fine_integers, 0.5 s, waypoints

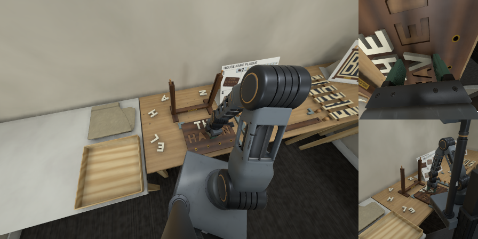R 359 81 797, 1 1 -100, -86 -52 -1, 63. Base. Head 17 60. Camera 4 185 1497, 48 14 -87, 28 -96 0
35940,8069,79668,-27246,15401,-20,6310,0,0,0,2881,10477

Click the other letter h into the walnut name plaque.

35338,13747,83762,-27178,10320,-3039,7010,-20,0,1,2873,10475
